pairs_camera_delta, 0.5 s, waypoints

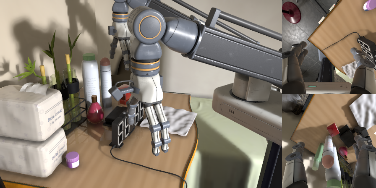R -79 -130 995, -3 91 41, 52 37 -77, 126, tips 0 -75 146, 12 74 147, -12 74 147. L 8 88 598, -1 91 41, -51 -36 78, 116, tips 0 67 146, 12 -66 147, -12 -66 147. Camera 476, 1 -91 -41

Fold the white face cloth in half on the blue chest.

R: position x=+72 y=-47 z=+104 rotation rx=+0.5 ry=+11.5 rz=+9.4 | L: position x=+37 y=-27 z=+60 rotation rx=-0.2 ry=+23.8 rz=+11.4 grip=-32 thumb thumb_x=+0 thumb_y=-14 thumb_z=+0 index index_x=+0 index_y=+21 index_z=+0 middle middle_x=+0 middle_y=+21 middle_z=+0
